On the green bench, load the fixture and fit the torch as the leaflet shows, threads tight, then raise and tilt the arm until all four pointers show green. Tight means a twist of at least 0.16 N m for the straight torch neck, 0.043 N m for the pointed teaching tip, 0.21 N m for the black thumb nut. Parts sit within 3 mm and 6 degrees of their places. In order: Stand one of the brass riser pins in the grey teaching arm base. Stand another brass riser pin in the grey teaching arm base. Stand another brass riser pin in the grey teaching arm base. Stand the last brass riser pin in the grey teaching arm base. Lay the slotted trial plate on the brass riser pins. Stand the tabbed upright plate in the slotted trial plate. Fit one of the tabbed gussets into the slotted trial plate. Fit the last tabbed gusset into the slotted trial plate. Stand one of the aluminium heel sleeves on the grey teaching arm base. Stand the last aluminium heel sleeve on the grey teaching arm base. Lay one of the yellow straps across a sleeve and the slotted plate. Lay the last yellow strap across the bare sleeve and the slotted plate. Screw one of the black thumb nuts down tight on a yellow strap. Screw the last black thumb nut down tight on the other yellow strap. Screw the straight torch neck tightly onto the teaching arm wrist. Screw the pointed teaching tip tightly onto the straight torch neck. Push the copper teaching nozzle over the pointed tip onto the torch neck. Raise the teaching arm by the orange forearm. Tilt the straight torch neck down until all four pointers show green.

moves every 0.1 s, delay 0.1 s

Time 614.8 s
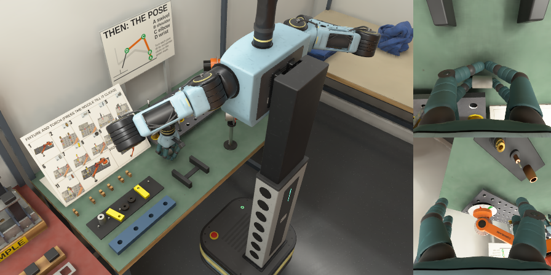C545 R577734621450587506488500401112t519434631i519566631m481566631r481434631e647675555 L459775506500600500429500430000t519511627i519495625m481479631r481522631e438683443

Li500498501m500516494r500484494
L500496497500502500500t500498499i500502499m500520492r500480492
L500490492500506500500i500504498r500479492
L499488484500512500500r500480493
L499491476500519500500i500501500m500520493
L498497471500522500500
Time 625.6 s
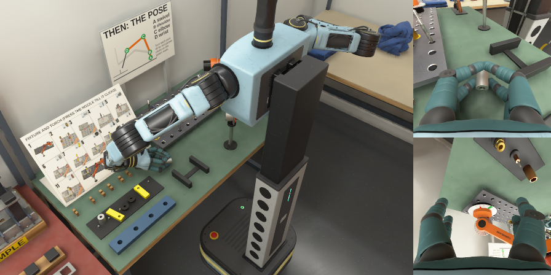C545 R577734620451587506488500401112t519434631i519566631m481566631r481434631e647675555 L456771497586537536538500408000t519507626i519497625m481484631r481517630e440690443

L502456504500500505500
L505452510500501511500m500535478
L509458518500502520500
L512466525499503528500
L513474529499504533500
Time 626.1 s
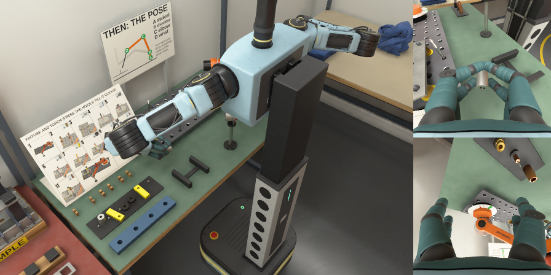C545 R577734620451587506488500401112t519434631i519566631m481566631r481434631e647675555 L457755501579551534537505407000t519507626i519497625m481484631r481517630e442679433

L513477532499505535500
L514480532498506535500
L514482532498506535500
L515485532497507535500r500465478
L514487533496507535500
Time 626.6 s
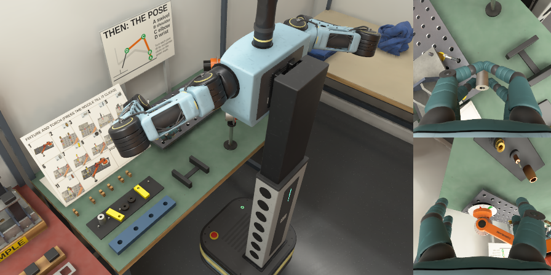C545 R577734620451587506488500401112t519434631i519566631m481566631r481434631e647675555 L463747514546585526522517404000t519507626i519497625m481484631r481517630e444672428

L514490533495507535500
L514493533494507534500e473516562
L514495533493508534500r500465479e473516575
L514497533492508534500e479516590
L514499532491508534500e489515599
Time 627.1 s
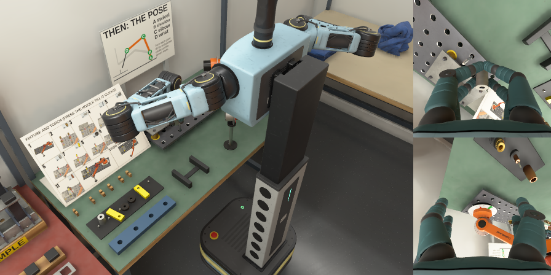C545 R577734620451587506488500401112t519434631i519566631m481566631r481434631e647675555 L468744528501599515502515401000t519507626i519497625m481484630r481516630e434678448

L514501530491507533500
L512507523493506527500
L508512515495504518500
L504512506497502510500
hold
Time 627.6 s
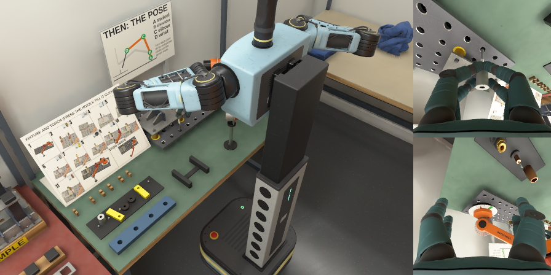C545 R577734621451587506488500401112t519434631i519566631m481566631r481434631e647675555 L472747539464593506490503401000t519507626i519497625m481485630r481516630e434684484

L500503498
hold
hold
hold
hold
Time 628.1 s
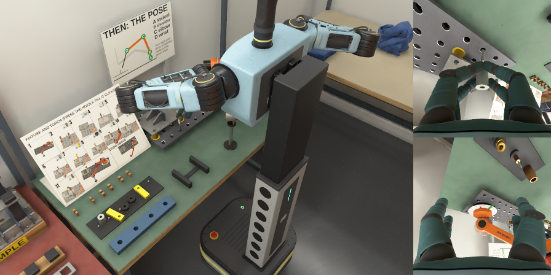C545 R577734621450587506488500401112t519434631i519566631m481566631r481434631e647675555 L472748539462592506489502401000t519507626i519497625m481485630r481516630e435685487

hold
hold
hold
hold
L500500498
hold
hold
L500499498
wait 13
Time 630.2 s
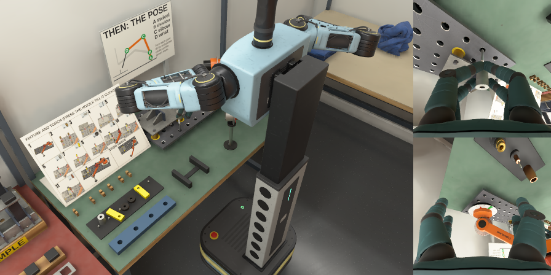C545 R577734621450587506488500401112t519434631i519566631m481566631r481434631e647675555 L472748539462592506489502401000t519507626i519497625m481485630r481516630e435685487

hold
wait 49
L499501499
L498503499499500499500
L496505499
L496505499499500499500
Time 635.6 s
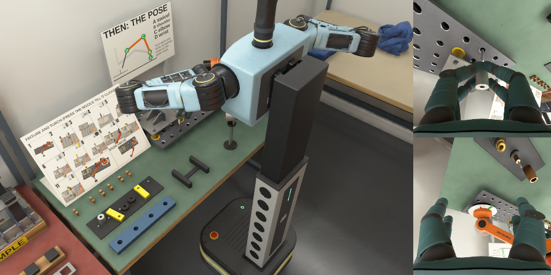C545 R577734621450587506488500401112t519434631i519566631m481566631r481434631e647675555 L471748539462593505489501401000t519507626i519497625m481485630r481515630e435685487

hold
L499503499
L500504499
L501506499
L501506499
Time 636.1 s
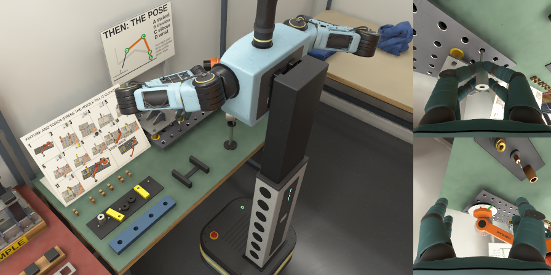C545 R577734621450587506488500401112t519434631i519566631m481566631r481434631e647675555 L471750539463593504489500401000t519507626i519497625m481485630r481515630e435685486

L500507498
L500507498
L500507498
L500507499
L500507499
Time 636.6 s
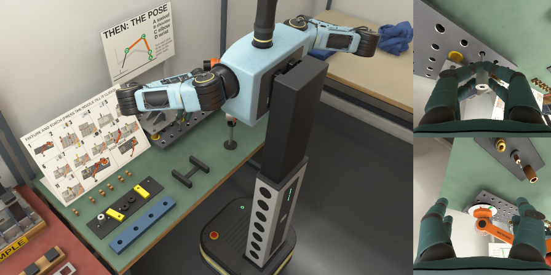C545 R577734621450587506488500401112t519434631i519566631m481566631r481434631e647675555 L471753539463593504489500401000t519507626i519497625m481485630r481515630e435687486

L500507499
L500506498
L500506498
L500507499
L500507499
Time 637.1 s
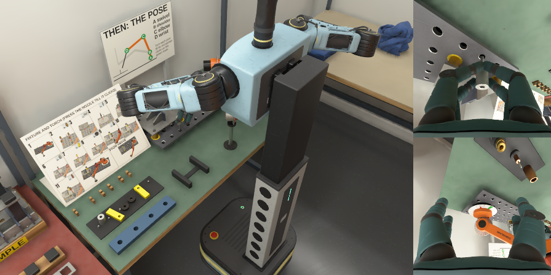C545 R577734621450587506488500401112t519434631i519566631m481566631r481434631e647675555 L471756539463593504489500401000t519507626i519497625m481485630r481515630e436688486

L500507499
L500507498
L500507498
L500507498
L500507499
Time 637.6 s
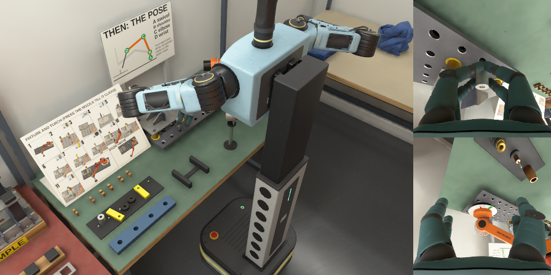C545 R577734621450587506488500401112t519434631i519566631m481566631r481434631e647675555 L471760539463593504489500401000t519507626i519497625m481485630r481515630e436690486

L500507499
L500507499
L500507498
L500507498
L500506498
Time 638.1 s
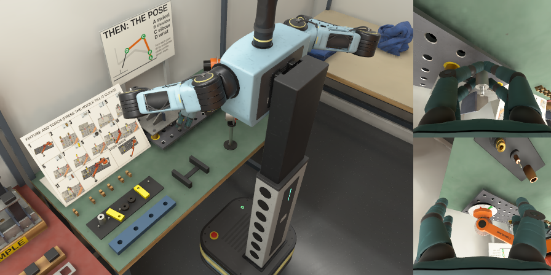C545 R577734621450587506488500401112t519434631i519566631m481566631r481434631e647675555 L471763539463593504489500401000t519507626i519497625m481485630r481515630e437691486

L500506499
L500507499
L500507499
L501507499
L501506499
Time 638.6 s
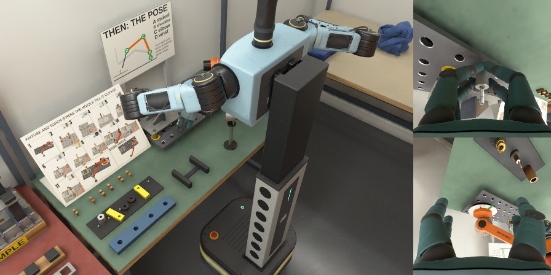C545 R577734621450587506488500401112t519434631i519566631m481566631r481434631e647675555 L471766539463593504489500401000t519507626i519497625m481485630r481515630e437692487

hold
L500500499
hold
hold
hold
hold
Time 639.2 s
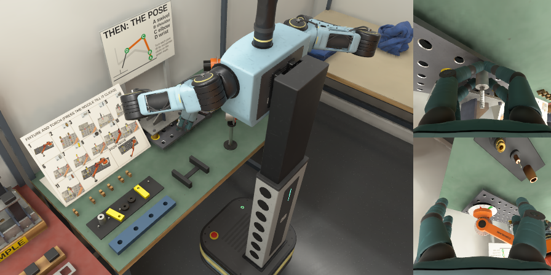C545 R577734621450587506488500401112t519434631i519566631m481566631r481434631e647675555 L471767539463593504489500401000t519507626i519497625m481485630r481515630e438693487

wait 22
L500500498i500519487
Lt500494497i500511494m500524487r500475487
Lt500508502i500493502m500506497r500494497
Lt500517505i500479506m500491501r500508501
Lt500517504i500478506m500489501r500511501
Li500482504m500489501r500512501
Li500487503m500493501r500507501
L499498500500500499500i500489502m500498500r500502500
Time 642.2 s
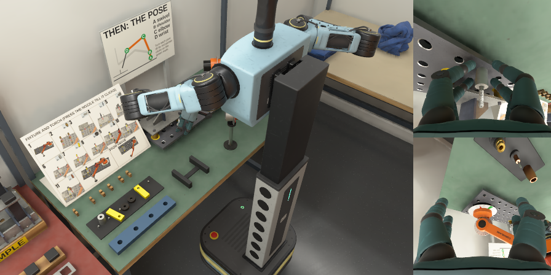C545 R577734621450587506488500401112t519434631i519566631m481566631r481434631e647675555 L471766539463593504489500401028t519525631i519481630m481475631r481525631e438693486

L499485500499500494500i500490502
L498468500498500487500i500491501m500501500
L496449497497500480500i500499500
L491441493497499476500i500502500
L477452479498497481500i500504499
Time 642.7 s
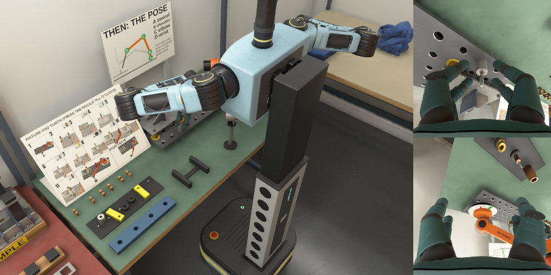C545 R577734621450587506488500401112t519434631i519566631m481566631r481434631e647675555 L470755539478598502489500401039t519526631i519471631m481474631r481526631e435688481

L462471464499495489500i500503500
L452488453499494497500
L449496447499493501500i500501500
L451499444499493502500
L454501442499493502500
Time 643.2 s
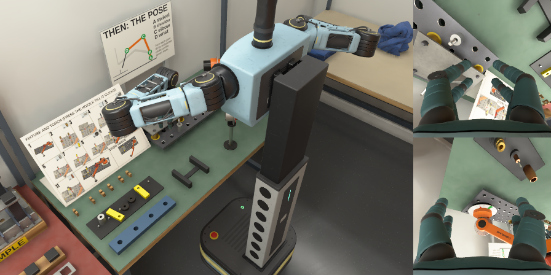C545 R577734621450587506488500401112t519434631i519566631m481566631r481434631e647675555 L454746523491600500497500400035t519526631i519474631m481474631r481526631e433678455

L457501439499493502500
L459501437499493503500
L462501436499493503500
L463501436499494503500
L465501435499494503500e542482456
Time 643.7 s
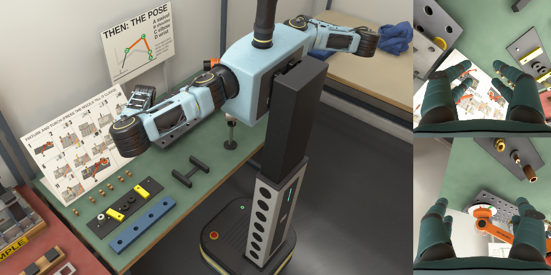C545 R577734620450587506488500401112t519434631i519566631m481566631r481434631e647675555 L436746497488599499507500400035t519526631i519474631m481474631r481526631e445670427

L466501434499494503500e544485462
L468501434499493502500
L468502433499493502500
L469502433499493502500
L469501433499493503500
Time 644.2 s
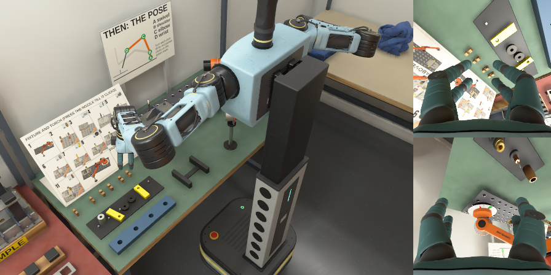C545 R577734620450587506488500401112t519434631i519566631m481566631r481434631e647675555 L421747469485599497516499401035t519526631i519474631m481474631r481526631e463663411

L468501434499493503500e525493489
L468501434499494503500e520497492
L468502434499494503500e515499494
L469503435499494503500e510500496
L473510442499494503500e502502499
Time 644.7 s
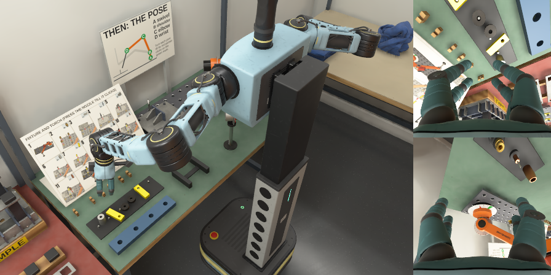C545 R577734620450587506488500401112t519434631i519566631m481566631r481434631e647675555 L408748440482598495525500403035t519526631i519474631m481474631r481526631e474660406

L478519453499495502500e494504502
L486526470e489505504
L493528486e487505505
L498520497e492504503
hold
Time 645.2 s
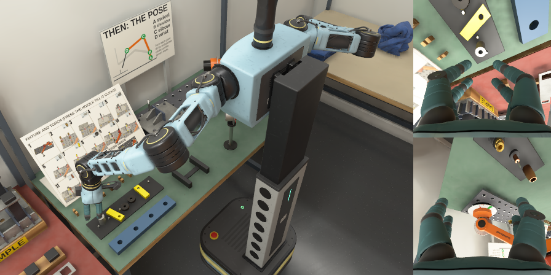C545 R577734620450587506488500401112t519434631i519566631m481566631r481434631e647675555 L400756425481598494530500405035t519526631i519474631m481474631r481526631e472662406

hold
hold
hold
hold
hold
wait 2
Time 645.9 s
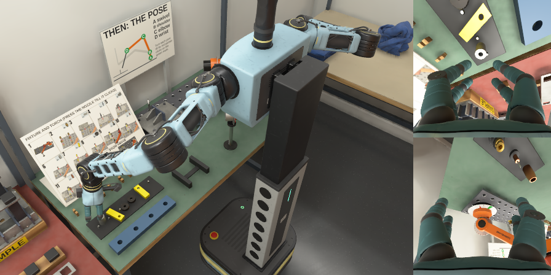C545 R577734620450587506488500401112t519434631i519566631m481566631r481434631e647675555 L400758425481598493530499405035t519526631i519474631m481474631r481526631e471662407

L500500502
hold
L500500502
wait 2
L500511501
L499523501
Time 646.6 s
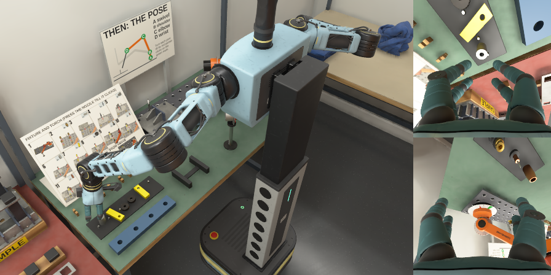C545 R577734620450587506488500401112t519434631i519566631m481566631r481434631e647675555 L400758425481598493530499405035t519526631i519474631m481474631r481526631e471663407

L499531501
L499529501
L500520501
hold
hold
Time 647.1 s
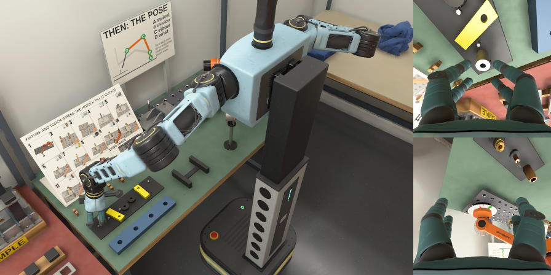C545 R577734620451587506488500401112t519434631i519566631m481566631r481434631e647675555 L400769426481598493530499405035t519526631i519474631m481474631r481526631e465665410

hold
hold
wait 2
Lt500488500i500512500m500512500r500488500
L501500500501499501500
Lt500489500i500512500m500512500r500488500
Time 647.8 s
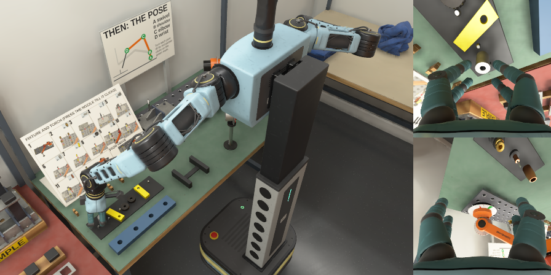C545 R577734620450587506488500401112t519434631i519566631m481566631r481434631e647675555 L400769426481598493530499405032t519524631i519476631m481476631r481525631e464665410

L501500500500500500500t500495498i500509497m500509497r500492497
Lt500487493i500523488m500519490r500481490
L500500500500500500500t500479488i500535479m500528482r500472482
Lt500480490i500532482m500523486r500477486
L500499500500500500500t500478489i500534480m500521487r500479487
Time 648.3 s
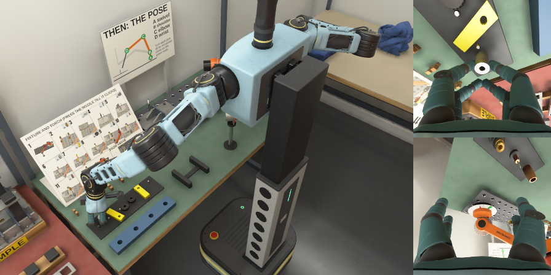C545 R577734620450587506488500401112t519434631i519566631m481566631r481434631e647675555 L400769426480598494530500405017t519516630i519483631m481495626r481506626e465665410

Lt500478489i500535479m500521486r500479487
Li500535478r500479486
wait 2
L500483501
L501465501
L502445502500501500500e530490486
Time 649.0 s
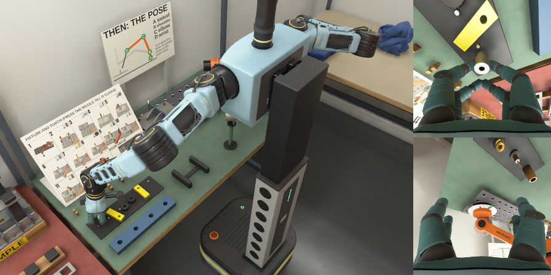C545 R577734620451587506488500401112t519434631i519566631m481566631r481434631e647675555 L400768426480598494530500405016t519516630i519483631m481495626r481505626e465664410

L504437507500502500500
L512443524500506500500
L521457543500510499500
L528470557500514498500
L531477564500516498500e502498500
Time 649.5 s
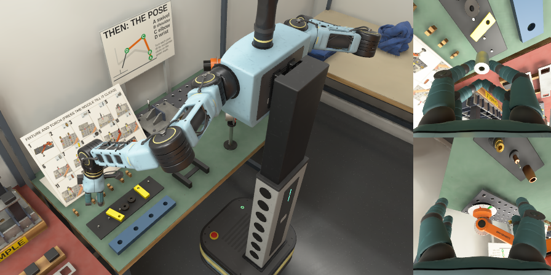C545 R577734620450587506488500401112t519434631i519566631m481566631r481434631e647675555 L403746432480598495525500403016t519516630i519483631m481495626r481505626e476660405

L532480566500517498500e497501501
L532480567501517498500e491504503
L532481567501517498500e485503504
L532481567501517499500e478507509
L532481567501517499500
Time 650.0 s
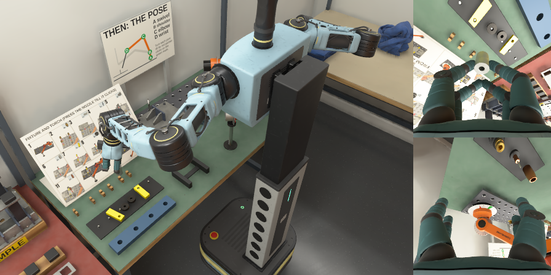C545 R577734620451587506488500401112t519434631i519566631m481566631r481434631e647675555 L416737459481598499502499400016t519516630i519483631m481495626r481505626e475660406

L532481567501516499500
L531482568501516499500
L529483569501516499500
L525485570501516499500
L521487572501516500500
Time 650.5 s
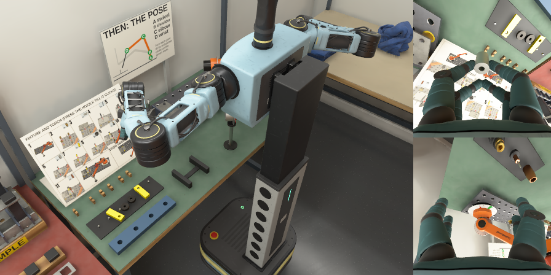C545 R577734620450587506488500401112t519434631i519566631m481566631r481434631e647675555 L429729488482598504478499402016t519516630i519483631m481495626r481505626e459663413

L516489573501516500500
L512491574501515500500e451512567
L507493575501514500500e459509571
L502496575501513501500e467507572
L497499574501512501500e476508570
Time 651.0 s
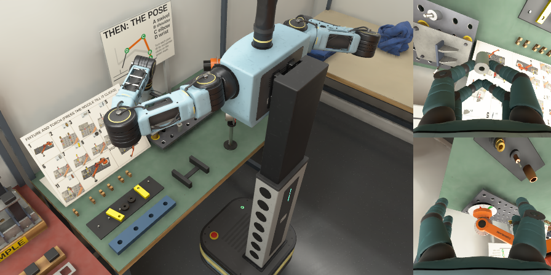C545 R577734620451587506488500401112t519434631i519566631m481566631r481434631e647675555 L436724519484598508457500410016t519516630i519483631m481495626r481505626e437670439

L493502574502512501500
L489503573502511501500
L486505572502511501500i500536477
L485505572502510501500
L485507570502510502500
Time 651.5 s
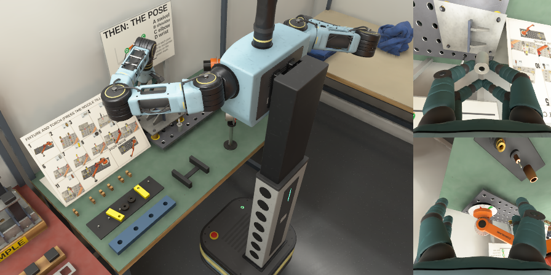C545 R577734621451587506488500401112t519434631i519566631m481566631r481434631e647675555 L433725551485598510442500418016t519516630i519484631m481495626r481505626e430673470

L487514560502509502500
L489524545502507502500
L493532526
L495537511
L497537501e503511503
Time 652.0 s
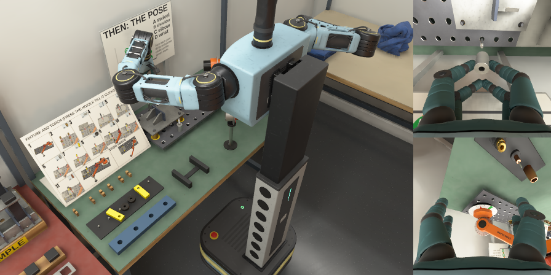C545 R577734621451587506488500401112t519434631i519566631m481566631r481434631e647675555 L428732576485598513433500426016t519516630i519484631m481495626r481505626e434677492

L498534497e502510499
L499522497e501506498
Le501505499
L499503498
hold
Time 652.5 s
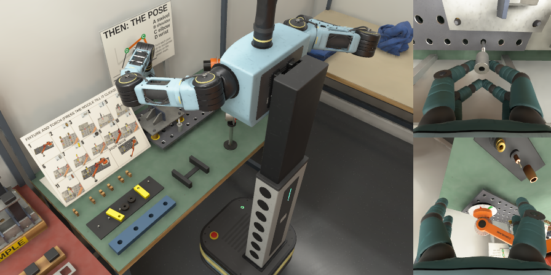C545 R577734621450587506488500401112t519434631i519566631m481566631r481434631e647675555 L428744576485598514433500426016t519516630i519484631m481495626r481505626e436681493

hold
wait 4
L500499498
L500499497
hold
hold
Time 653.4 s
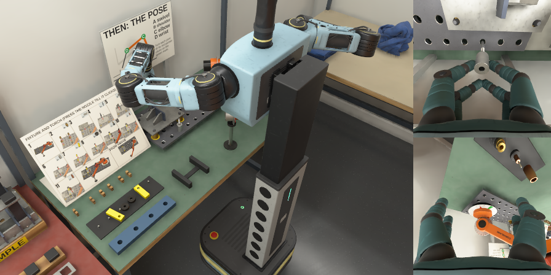C545 R577734621450587506488500401112t519434631i519566631m481566631r481434631e647675555 L427744576485598514433500426016t519516630i519484631m481495626r481505626e435681492

L501499498t500479490i501536476
hold
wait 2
L499502499500500499500
L499504499501500498500
L499506498502500497500
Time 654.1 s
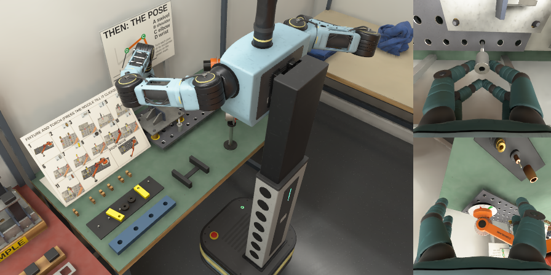C545 R577734621450587506488500401112t519434631i519566631m481566631r481434631e647675555 L427745576485598514433500426016t519516630i519484630m481495626r481505626e435681492

L499505498
L499503498501500498500
L500503499
L500504499
L501506499
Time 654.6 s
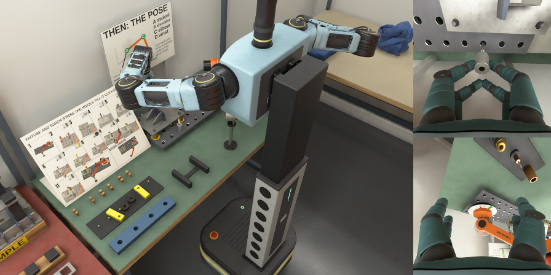C545 R577734621450587506488500401112t519434631i519566631m481566631r481434631e647675555 L427747576488598516433504426016t519516630i519484630m481495626r481505626e435682491

L500507498
L501507498
L500507498
L500506499
L500506499
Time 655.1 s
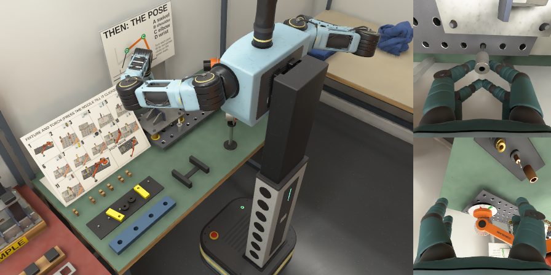C545 R577734621450587506488500401112t519434631i519566631m481566631r481434631e647675555 L427750576488598515433503426016t519516630i519484630m481495626r481505626e436684491

L500506499
L500507498
L500507498
L501507498
L501507499
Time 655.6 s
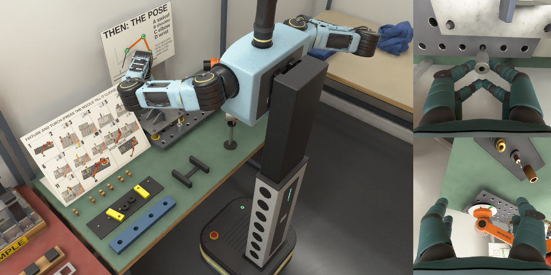C545 R577734621450587506488500401112t519434631i519566631m481566631r481434631e647675555 L427753576488598515433503426016t519516630i519484630m481495626r481505626e436685492

L500507499
L500506499
L500506498
L500506498
L500507498
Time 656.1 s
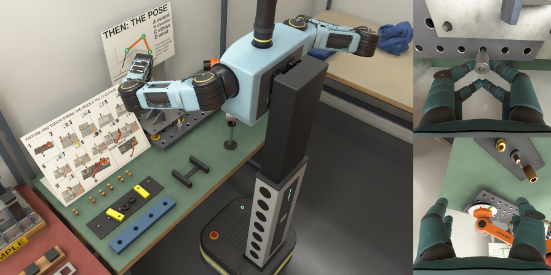C545 R577734621450587506488500401112t519434631i519566631m481566631r481434631e647675555 L427756576488598515433504426016t519516630i519484630m481495626r481505626e437686492

L500507499
L500507499
L500507499
L501507498
L501506498
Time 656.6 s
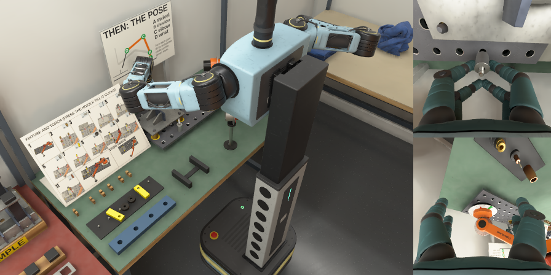C545 R577734621450587506488500401112t519434631i519566631m481566631r481434631e647675555 L427759576488598515433503426016t519516630i519484630m481495626r481505626e438688493

L500506498t499479491i501536476
L500506499
L500507499
L500507499
L500507498
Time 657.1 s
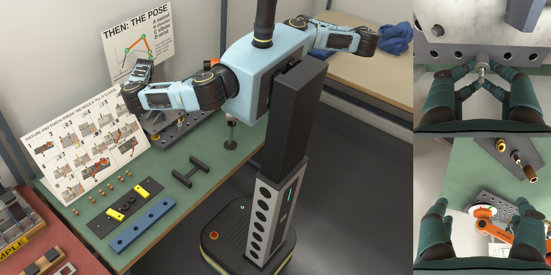C545 R577734621450587506488500401112t519434631i519566631m481566631r481434631e647675555 L427762576488598515433503426016t518516630i519484630m481495626r481505626e438689493

L500505498
hold
L500499499
hold
hold
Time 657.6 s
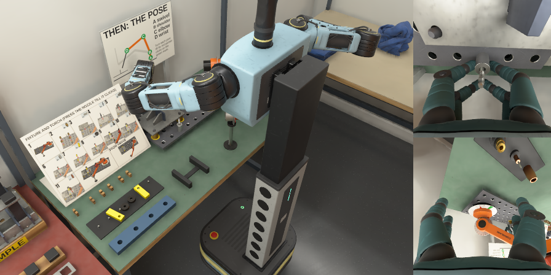C545 R577734621450587506488500401112t519434631i519566631m481566631r481434631e647675555 L427763576488598515433503426016t518517630i519484630m481495626r481505626e439690493

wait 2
L500500498
Lt501484494i500527486m500515491r500485491
Lt500495499i500508497m500505498r500495498
Lt500501500i500499500m500499500r500501500
Lt500503500i500497500m500497500r500503500
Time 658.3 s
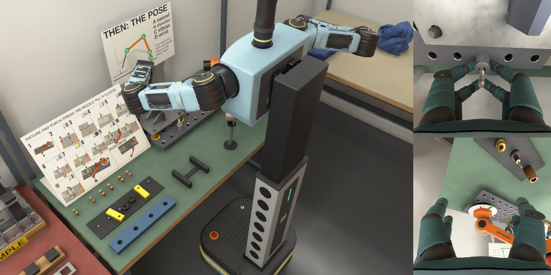C545 R577734621450587506488500401112t519434631i519566631m481566631r481434631e647675555 L427763576488598515433503426017t518517630i519484630m481495626r481506626e439690493

L499496498t500506500i500495500m500493501r500507501
L499481499t500509500i500492500m500487503r500512503
L500462499t500507500m500485503r500514503
L501444499t500503500i500496500m500487503r500512503
L502434495r500508502
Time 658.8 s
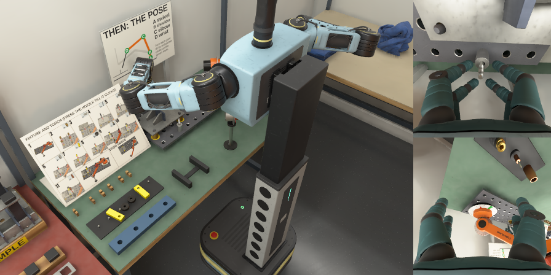C545 R577734621450587506488500401112t519434631i519566631m481566631r481434631e647675555 L427758576488598516433504426034t518526631i519476631m481484629r481516629e437688492

L506435480m500495501
L512445463499500499500m500497501r500503501e486476466
L518462446498500499500
L522476434497500498500
L524485428497501498500
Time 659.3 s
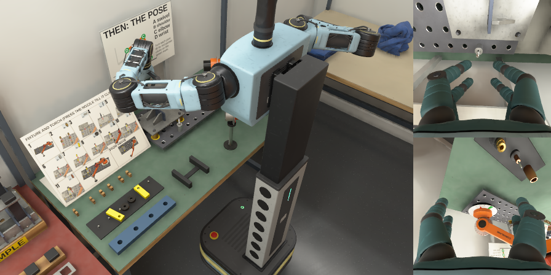C545 R577734621450587506488500401112t519434631i519566631m481566631r481434631e647675555 L430734566488598516433504426035t518526630i519475631m481475631r481525631e432678481

L523490426496501497500
L520494425496500497500
L516498424496500497500
L512503423496500497500
L507506422496500497500
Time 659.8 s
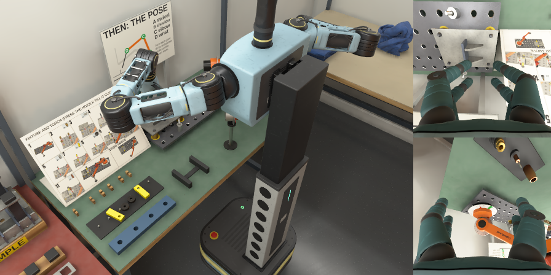C545 R577734621450587506488500401112t519434631i519566631m481566631r481434631e647675555 L439730536490599513433503426035t518526630i519475631m481475631r481525631e433675453

L503509422495500496500
L500512423495500496500
L497515423495500496500
L494517424496500497500e553477445
L492518425496500497500e555477453
